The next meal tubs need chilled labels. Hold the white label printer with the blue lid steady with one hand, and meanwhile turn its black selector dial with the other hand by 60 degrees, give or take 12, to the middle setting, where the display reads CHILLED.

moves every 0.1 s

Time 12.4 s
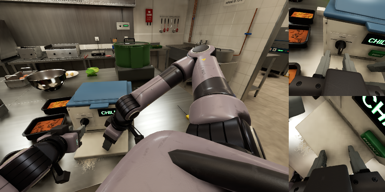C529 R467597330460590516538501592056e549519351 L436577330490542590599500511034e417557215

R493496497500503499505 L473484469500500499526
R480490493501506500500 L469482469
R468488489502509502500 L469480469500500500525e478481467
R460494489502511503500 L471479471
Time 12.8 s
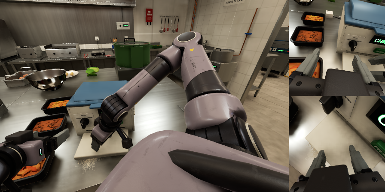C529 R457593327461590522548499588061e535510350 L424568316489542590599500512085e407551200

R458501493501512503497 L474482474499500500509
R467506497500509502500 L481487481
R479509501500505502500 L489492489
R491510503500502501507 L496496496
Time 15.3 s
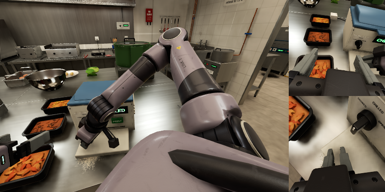C529 R445594325453587513531503595018e524508348 L417563309490542590599500512094e403545190

R499503490498484502500
R499505494499489501500
R499507497499493500500
R500509498
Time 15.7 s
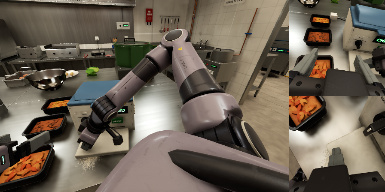C529 R444596322450586502513505599000e526509349 L417563309490542590599500512094e403545190

R501510501500499500500
R502512504
R504515510500502499500
R508516521500504498500e512512506
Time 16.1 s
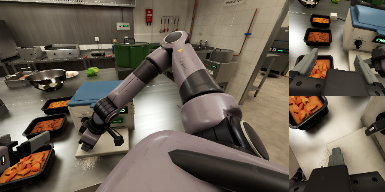C529 R444596323448585501512506599000e526510350 L417563309490542590599500512094e402546191

R513517534500506497500e518512505
R517517543500506497500
R519517544501506497500
R519517544501507496500
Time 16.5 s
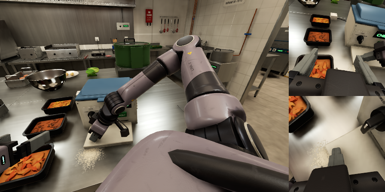C529 R448596335446584503517507598000e537513351 L417563309490542590599500511094e402546191

R519517544501507495500
R519517544501507495500
R520517544501507496500
R520517543501507496500
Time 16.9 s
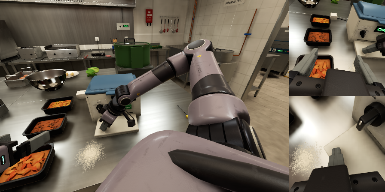C529 R454596350447585507524507597000e546516351 L417563309490542590599500511094e403546191

R520517542501506496500e515515501
R519518540500506496500e513515501
R518517535500505496500e509511500
R515516526501504496500e504507500
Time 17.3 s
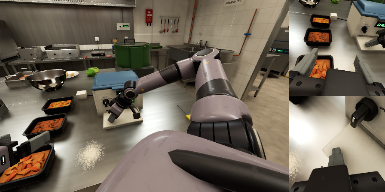C529 R459596363448585510530507595000e554522351 L417563309490542590599500511094e402546191

R511511515501503496514e503504500
R510501506500503496508
R510489497500502497539e509497496
R509475486e511483492
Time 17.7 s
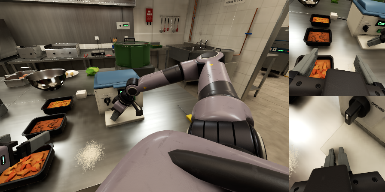C529 R463595365451586511533506594012e557524349 L417563309490543590599500511094e403545190

R510466478501500499540e513477489
R512466473500500499540
R514468471500500500540
R512475476500500500540
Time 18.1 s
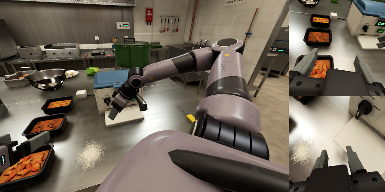C529 R467580354451586512533505594052e564512343 L417563309490542590599500511094e403545190

R507483484500500500540
R503493492499500499538
hold
hold
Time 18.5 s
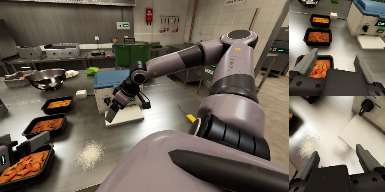C529 R470576350451587512533505594094e566509340 L417563309490542590599500512094e403545190

R500500500
hold
hold
hold
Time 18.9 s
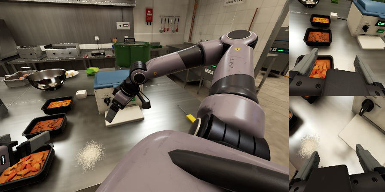C529 R470576350451587512533506594094e566509340 L417563309490542590599500512094e403546190

hold
hold
hold
hold
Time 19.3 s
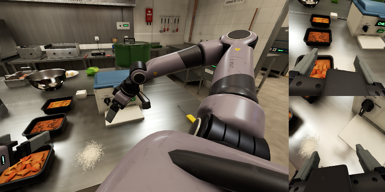C529 R470576350451587512533506594094e566509340 L417563309490542590599500512094e403546190

done
